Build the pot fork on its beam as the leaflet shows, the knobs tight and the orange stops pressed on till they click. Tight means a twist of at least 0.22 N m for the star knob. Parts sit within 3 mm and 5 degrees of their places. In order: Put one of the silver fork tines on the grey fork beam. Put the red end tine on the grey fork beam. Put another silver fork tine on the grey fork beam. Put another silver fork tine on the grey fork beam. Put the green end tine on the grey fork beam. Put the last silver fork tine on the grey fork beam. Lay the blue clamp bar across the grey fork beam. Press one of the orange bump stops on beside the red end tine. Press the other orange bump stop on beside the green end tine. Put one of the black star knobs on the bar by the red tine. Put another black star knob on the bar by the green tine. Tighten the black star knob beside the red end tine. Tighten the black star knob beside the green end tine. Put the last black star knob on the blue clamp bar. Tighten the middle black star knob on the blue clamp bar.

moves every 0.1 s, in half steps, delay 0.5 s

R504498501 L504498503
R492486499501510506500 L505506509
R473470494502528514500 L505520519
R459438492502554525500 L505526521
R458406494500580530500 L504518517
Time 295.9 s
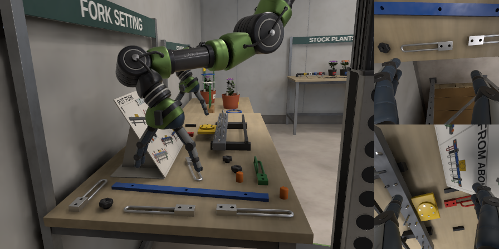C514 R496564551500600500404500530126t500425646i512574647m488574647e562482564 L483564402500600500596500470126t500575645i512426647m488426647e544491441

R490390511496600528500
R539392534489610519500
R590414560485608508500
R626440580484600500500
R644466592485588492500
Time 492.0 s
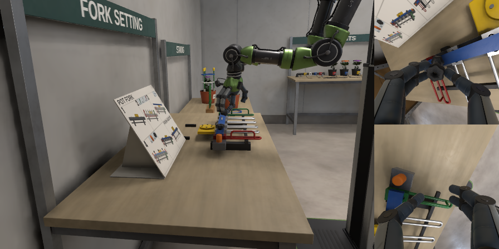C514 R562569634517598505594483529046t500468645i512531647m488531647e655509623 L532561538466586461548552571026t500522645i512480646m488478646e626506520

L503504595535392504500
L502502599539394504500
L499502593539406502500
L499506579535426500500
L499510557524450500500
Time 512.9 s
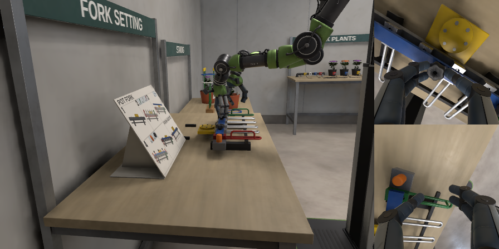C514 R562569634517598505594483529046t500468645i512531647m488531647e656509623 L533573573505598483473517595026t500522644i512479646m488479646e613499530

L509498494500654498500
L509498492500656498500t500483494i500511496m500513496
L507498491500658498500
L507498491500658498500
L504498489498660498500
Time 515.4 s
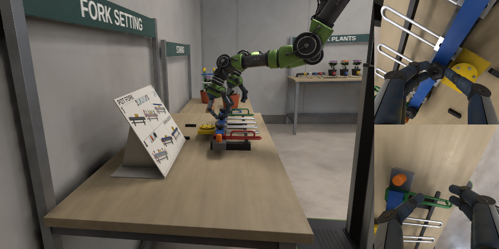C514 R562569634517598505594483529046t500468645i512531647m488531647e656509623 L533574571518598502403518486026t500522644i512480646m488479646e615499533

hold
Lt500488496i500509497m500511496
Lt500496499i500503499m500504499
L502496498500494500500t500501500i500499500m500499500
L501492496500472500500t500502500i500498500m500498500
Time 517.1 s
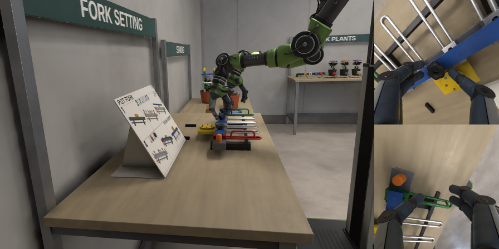C514 R562569634517598505594483529046t500468645i512531647m488531647e656509623 L533573571513598513431518430045t500531645i512470646m488469647e613497535

L508498501500342498500
L506496501500342498500
L507496503500342498500
L505496503502342498500
L505498503502342498500
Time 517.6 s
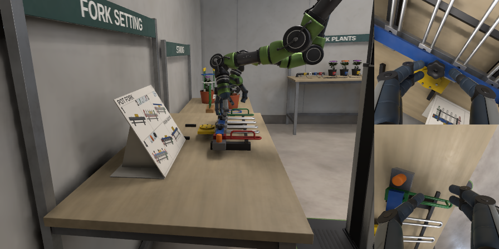C514 R562569634517598505594483529046t500468645i512531647m488531647e656509623 L534573571494598517531518407045t500532645i512469646m488469647e606492538

L503498504502342498500
L503498504502342498500
L501498504502342500500
L498498502502342500500
L498502502502346500500
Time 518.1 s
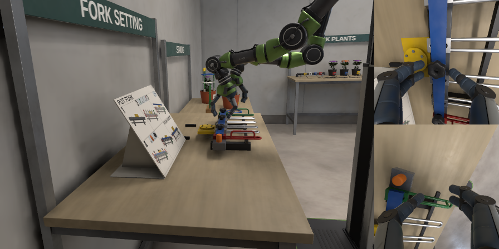C514 R562569634517598505594483529046t500468645i512531647m488531647e656509623 L534573572482598502597518485045t500532645i512469646m488469647e602490537

L498504502502354500500
L498504502502372502500
L498504500500394502500
L500502500500430502500
hold
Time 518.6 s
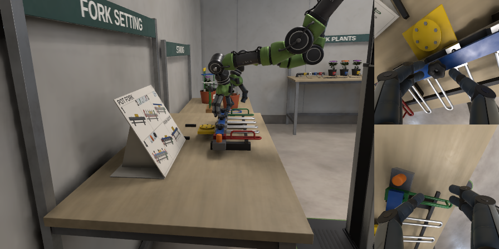C514 R562569634517598505594483529046t500468645i512531647m488531647e656509623 L534573572490598485558518579045t500532645i512469646m488469647e607494533

hold
hold
hold
hold
Lt500492500i500508500m500509500
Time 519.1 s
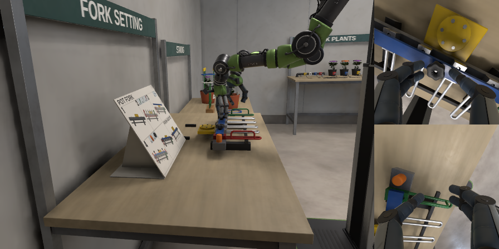C514 R562569634517598505594483529046t500468645i512531647m488531647e656509623 L533574572504598483479518596045t500532645i512469646m488469647e612498531

Lt500497500i500502500m500503500
Lt500489497i500508498m500509498
Lt500495500i500505500m500505500
Li500504500m500505500
Lt500503501i500503501m500503501
Lt500498500i500501500m500502500
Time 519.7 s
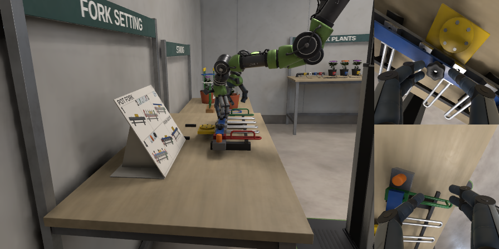C514 R562569634517598505594483529046t500468645i512531647m488531647e656509623 L533574573505598483473518595040t500529645i512472646m488472647e613499531

Lt500488496i500508498m500509497
Lt500479492i500514495m500515494
Lt500478491i500516495m500517494
L502498498500514500500
L504498497500540500500t500481493
L506498497500574500500
L506498497500606500500i500514495m500515495
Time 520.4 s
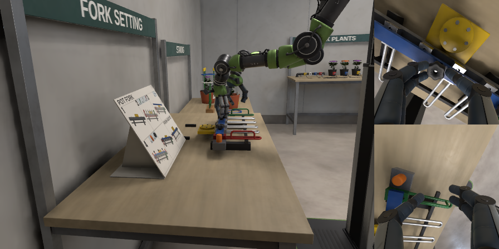C514 R562568634517599505594483529046t500468645i512531647m488531647e656509623 L533574573505598483473518595029t500524645i512478646m488478647e613499531

L508498497500630500500m500514495
L507498495502646500500t500482494i500513496
L507498495502654498500
L507498493502658498500
L505498491500658498500
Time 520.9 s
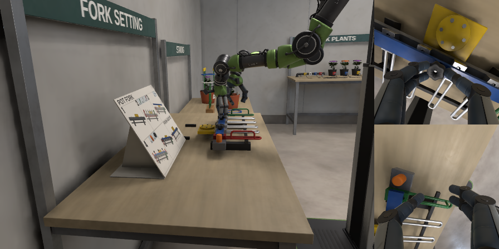C514 R562568634517599505594483529046t500468645i512531647m488531647e656509623 L533574573502598482490518598026t500522644i512479646m488480646e612498531

L505498491500660498500
L503498491498660498500
L500498490498660498500t500482494m500513496
L500498490498660498500
L498498490498660498500
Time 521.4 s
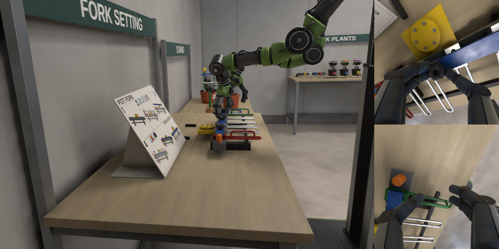C514 R562568634516599505594483529046t500468645i512531647m488531647e656509623 L534574572486598489575518564026t500523644i512479646m488480646e605493534

L497498492498660500500t500483494
L497498492498658500500
L495498495498658500500
L495498495498658502500
L495498497498660502500
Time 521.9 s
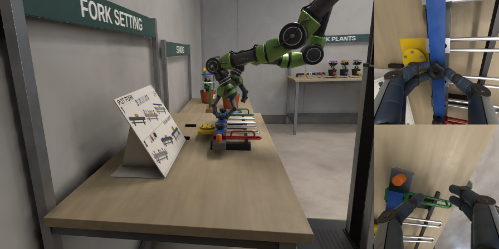C514 R562569634516599505594483529046t500468645i512531647m488531647e655509623 L534574571483598508591518463026t500523644i512479646m488480646e602489538

L496498499498660502500
L496498501498658502500
L496498501498658502500
L498498502500656502500
L498498502500652502500
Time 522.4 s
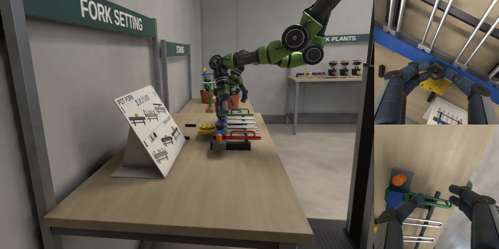C514 R562568634517599505594483529046t500468645i512531647m488531647e655509623 L533574571499598518508518402026t500522644i512479646m488480646e606492538

L500498502501638504500
L500498502501618504500
L500498500500586502500t500484495i500513496m500513496
L500498500502550502500
hold
